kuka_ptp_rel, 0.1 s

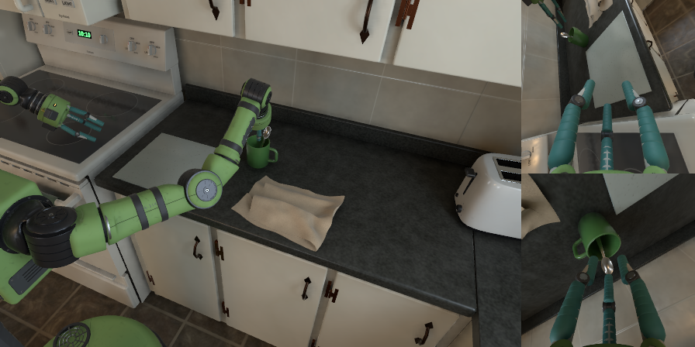R joints 78 36 -25 53 54 -96 -6, 670 -378 154, 48 19 -85, -13 98 15, 35. L joints 138 56 -128 130 -67 23 -32, 438 49 182, 36 -74 -57, -90 -12 -41, 47. Torso joints 647. Camera -168 -734 774, 70 28 -66, 39 -92 2

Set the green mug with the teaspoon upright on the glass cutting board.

R: PTP_REL {A1 0.76, A2 -0.64, A3 -1.84, A4 -0.57, A5 -0.18, A6 -0.59, A7 -5.84}
L: PTP_REL {A1 -0.02, A2 0.03, A3 0.01, A4 -0.01, A5 0.03, A6 0.02, A7 -0.05}
